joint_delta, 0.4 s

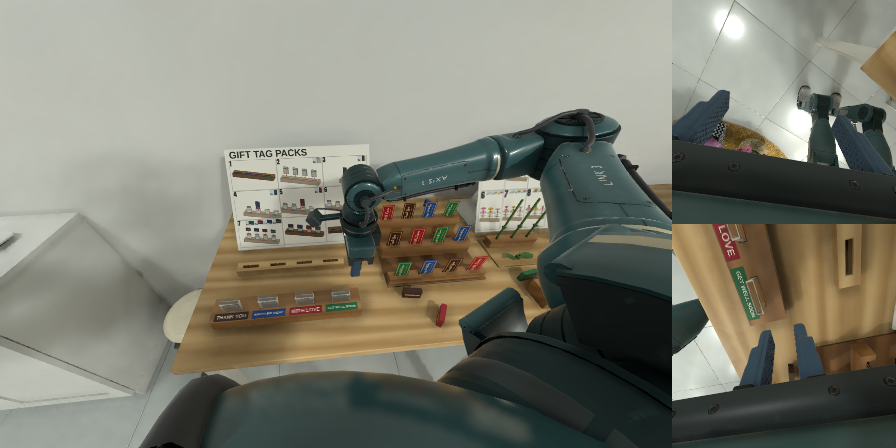R joints 99 59 -110 126 -93 77 -1, 361 -224 124, 0 0 -100, 92 -38 0, 22. L joints 85 85 -75 120 94 -98 36, 352 378 213, 0 0 -100, 0 -100 0, 110. Torso joints 381. Base. Head -28 42. Camera 103 -39 535, 65 -35 -67, -47 -88 0

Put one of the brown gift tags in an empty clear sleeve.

R507604510421518525318500 L500500500500500499500500 B500500500
